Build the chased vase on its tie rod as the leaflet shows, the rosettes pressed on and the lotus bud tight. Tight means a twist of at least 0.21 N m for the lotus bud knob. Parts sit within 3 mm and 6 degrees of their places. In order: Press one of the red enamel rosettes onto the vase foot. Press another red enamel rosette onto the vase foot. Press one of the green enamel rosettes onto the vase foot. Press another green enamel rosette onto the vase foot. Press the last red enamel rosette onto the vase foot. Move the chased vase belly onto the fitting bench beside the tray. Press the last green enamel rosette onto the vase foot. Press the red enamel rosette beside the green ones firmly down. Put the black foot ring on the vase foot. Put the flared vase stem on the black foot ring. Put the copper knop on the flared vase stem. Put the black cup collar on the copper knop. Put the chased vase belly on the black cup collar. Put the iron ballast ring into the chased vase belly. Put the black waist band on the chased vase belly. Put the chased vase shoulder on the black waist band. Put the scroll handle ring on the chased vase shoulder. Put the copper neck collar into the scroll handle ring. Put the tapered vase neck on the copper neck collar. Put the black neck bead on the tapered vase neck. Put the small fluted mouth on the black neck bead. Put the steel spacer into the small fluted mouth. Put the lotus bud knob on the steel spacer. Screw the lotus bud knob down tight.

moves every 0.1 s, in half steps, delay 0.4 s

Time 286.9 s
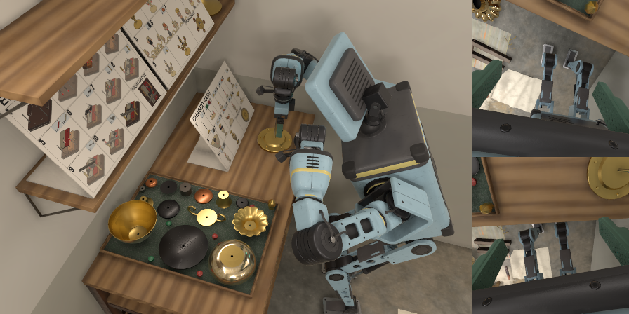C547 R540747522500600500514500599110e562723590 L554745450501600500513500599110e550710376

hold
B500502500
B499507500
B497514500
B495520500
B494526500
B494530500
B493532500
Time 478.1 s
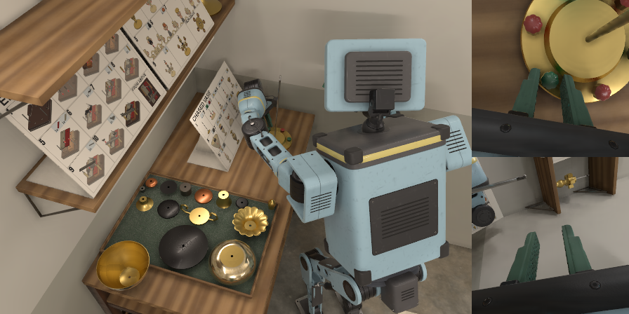C547 R587729567413466537531406487029e689802543 L537809585534591476442500418026e518755521

L487494488499472498500
L485496489499470498500
L485496489500470497500
L485496489502470499504
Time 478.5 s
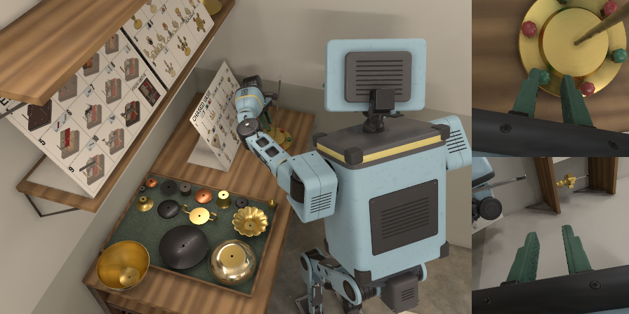C547 R587729567413466536531406487029e689802543 L535803582535591479448500415026e510755516

L485498489500470500500
L485500489499470498500e468502470
L486498491499470498497
L489498491499470498500
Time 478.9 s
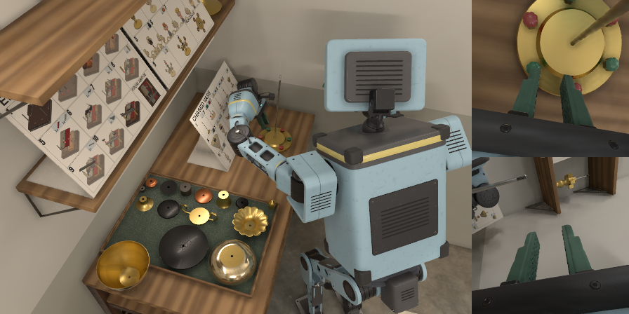C547 R587729567413466536531406487029e689802543 L532802580540591487468501405026e501757509

L491500489499470498500
L492500488500470497500
L495500488500470497500
L495504488500470497500
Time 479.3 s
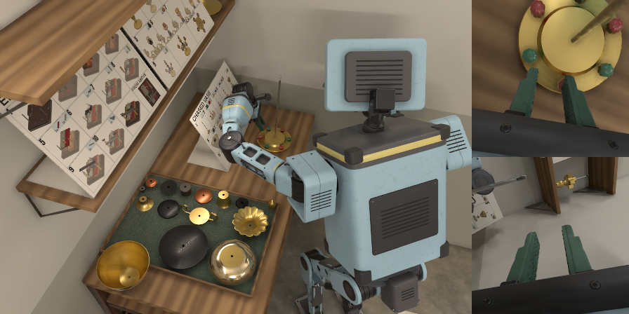C547 R587728567413466536531406487029e690802543 L528801578542591496490500400027e495758503

L498506489500470497504
L499510490500472497500
L498512491502476496497
L498512491500480497500
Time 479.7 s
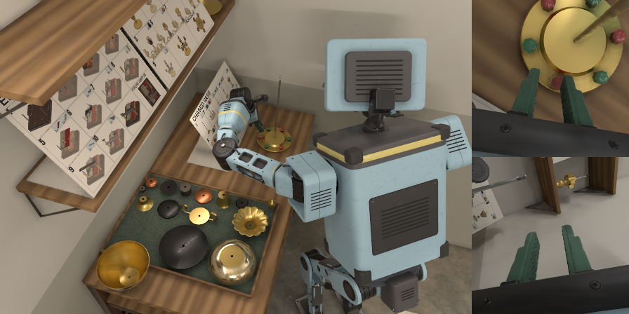C547 R587729567413466536531406487029e690802543 L527801575543590506514500401027e489760495

L499508496502486499500
L500504497502492499500
hold
hold
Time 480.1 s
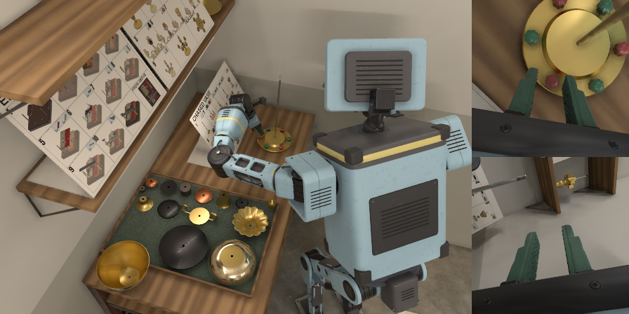C547 R587729567413466536531406487029e690802543 L526804573543589515533500406028e486763489

hold
hold
L500502500e498492501
L500506500
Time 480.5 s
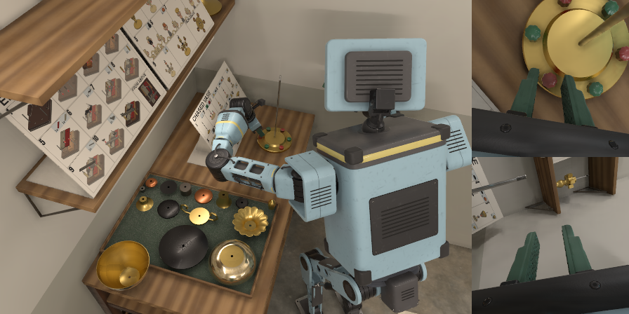C547 R587729567413466537531406487029e690802543 L527805572543589518538500407028e485763487

L500508500
L500512500
L500512500
L500512500498498501500
L500512500
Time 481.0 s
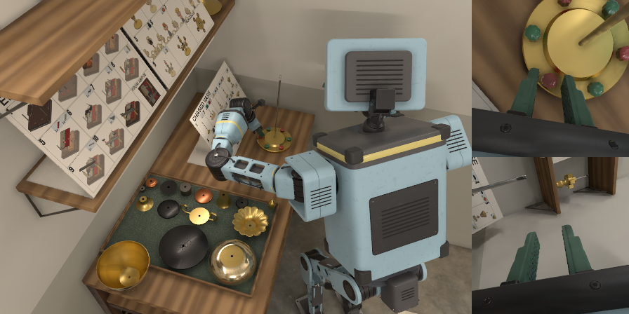C547 R587729567413466537531406487029e690802543 L527806572543589518538500407028e485762487

L502512499
L502510499
L500510500
hold
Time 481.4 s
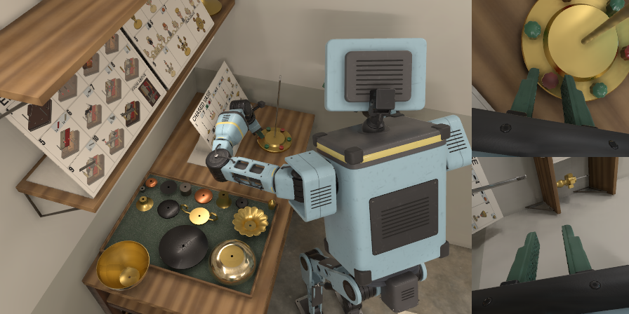C547 R587729567413466537531406487029e690802543 L527808572542589518539500408028e485763487

hold
hold
L502500499499500498472
hold
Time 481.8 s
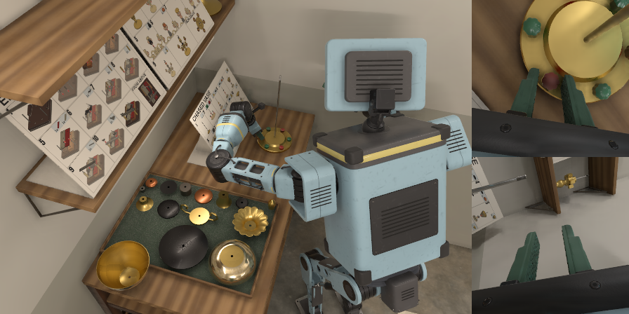C547 R587729567413466537531406487029e690802543 L527810572542589517539500408028e486764487

hold
hold
hold
hold
hold
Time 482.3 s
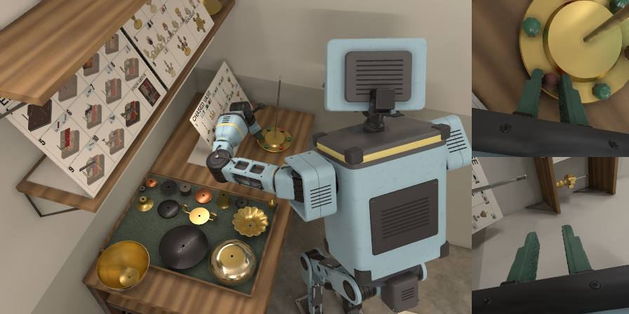C547 R587729567413466537531406487029e690802543 L527810572543589517539499408020e486764487

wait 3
L500502500
L500504500
L500508500
L500510500
hold
L498510501
hold
L500512500
L500514500
hold
L498502501500500500500
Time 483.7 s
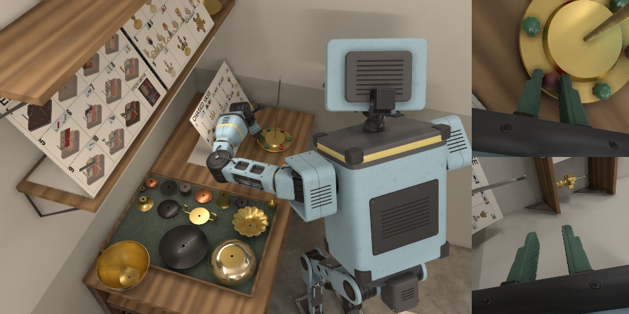C547 R588728567413466536531406487029e690802543 L527810572543589517539499408020e486765487

hold
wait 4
L498500501
L498498501
L498496501
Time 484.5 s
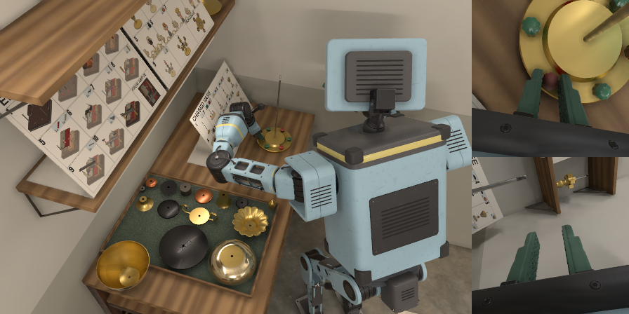C547 R587729567413466537531406487029e690802543 L527810572543589517538499408020e486765487

L498494501
L498492501
L498494501
hold
L498496501
hold
L498494501
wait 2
R500500500500500500540 L498494501500500500514
R500500500500500500540 L498494501500500500507
R500500500500500500540
R500500500500500500540
R500500500500500500540
R500500500500500500534
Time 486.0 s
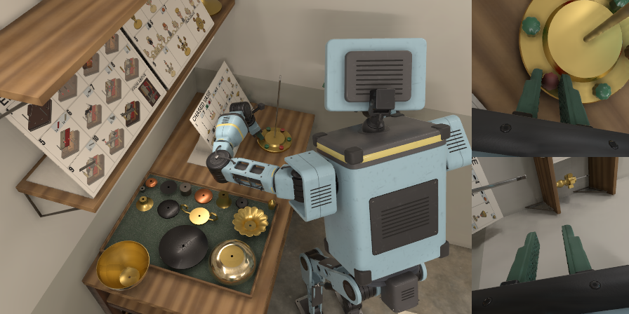C547 R587728567413466537531406487039e690801543 L527810572543589517538499408031e486764487

hold
hold
L500494500
L499480498
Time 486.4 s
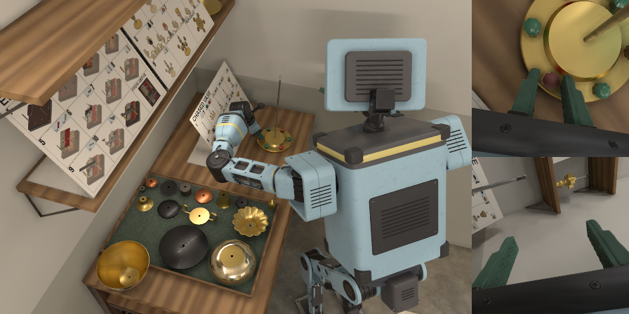C547 R587728567413466537531406487097e690802543 L527810572543589517538499408027e486764487

L496464493
L494450481
L488446465498492501500
L482452452498480504500
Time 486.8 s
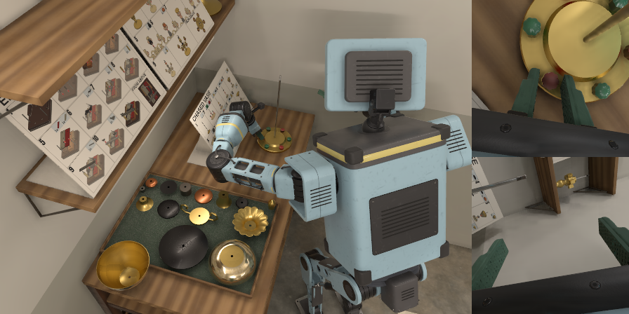C547 R587729567413466537531406487109e690802543 L527809572543589517538499408027e485764487

L471462443497470505500
L461470438497468505500
L459476435497468505505
L460476437495468507500
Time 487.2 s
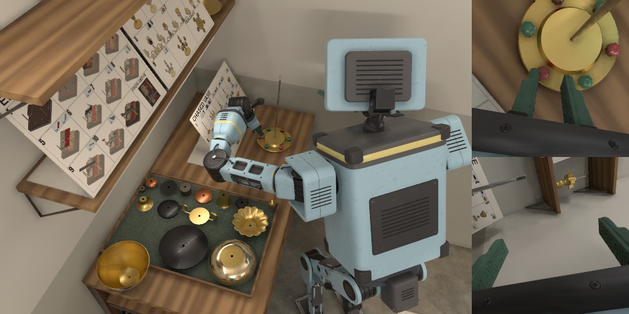C547 R587729567413466536531406487109e690801543 L525798567541589519543499410027e481759481

L460476437494466505500
L461478438494468502500
L459480438494468502505
L456480438493468504500
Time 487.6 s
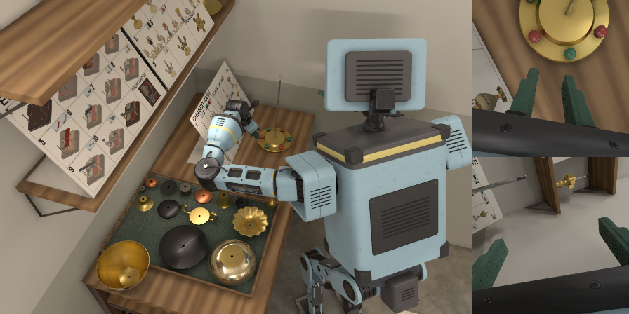C547 R587729567413466536531406487109e690801543 L517792553532591526563500423032e474754465

L456484438493468504505
L454486439495468504500
L456490440495468504504
L455494443494468502500
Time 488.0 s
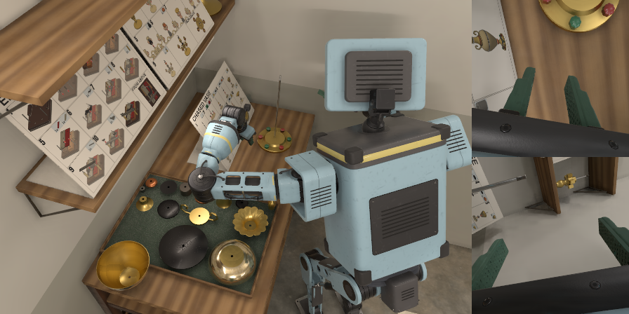C547 R587729567413466536531406487109e690801543 L508787539522593529581499441037e472749449

L454498445498468501505
L451500447503466500500
L449500449506466500505
L448500450506468500500e526470427
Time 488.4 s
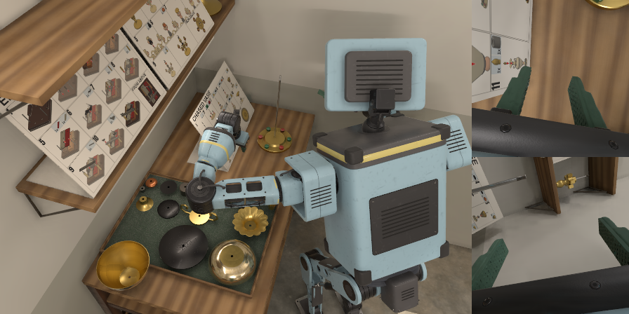C547 R587728567413466536531406487109e690801543 L498784526512595529593500463046e472742434

L447500448506468500505
L445500450506468500500
L442500450506466500505
L444500451506466500500e530482449
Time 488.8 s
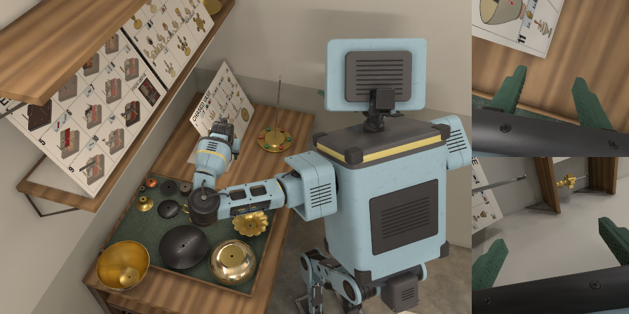C547 R587729567413466536531406487109e690802543 L487784514503594534599501487056e477735417

L444502451506466500506
L444500451506468500500
L446502451503468500505
L448500453506466500500
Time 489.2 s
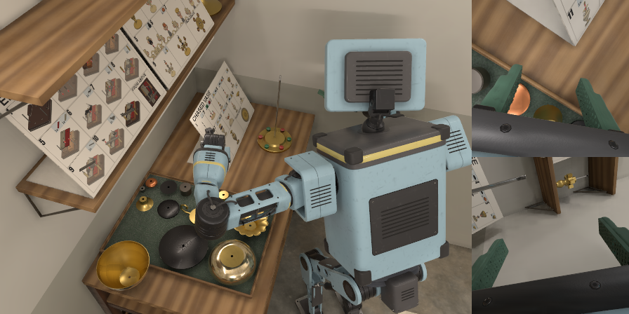C547 R587728567413466536531406487109e690801543 L475784503494593537599501512066e484729404

L451502450507466502505
L452502446507468505500
L453508443509470508506e538494464
L453514440509470508500
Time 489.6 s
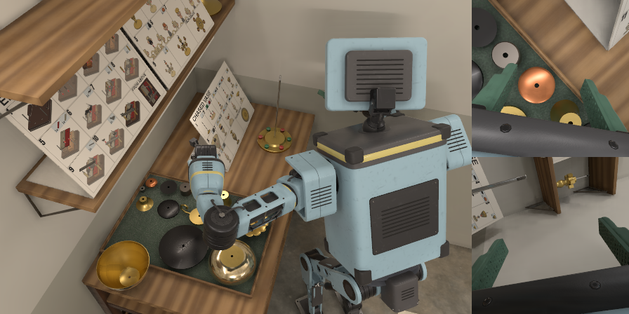C547 R587729567413466537531406487109e690801542 L464784492485591538593500536077e491725395

L453520440509468508505
L453526443509468511500
L456532453509470511506e517510483
L457536466509470508500
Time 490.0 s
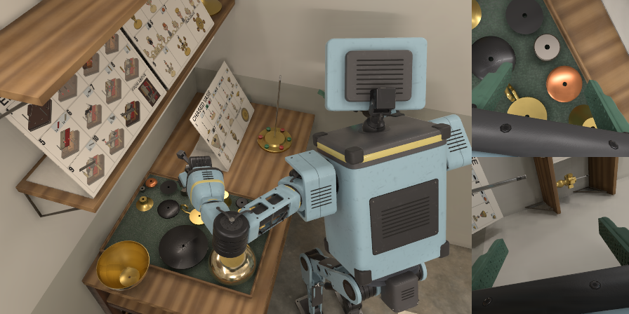C547 R587729567413466537531406487109e690802543 L453786481472588539582500558088e499723388

L459542483509472508500
L465548499507480508500
L472544511504488505500
L481536512503492503500
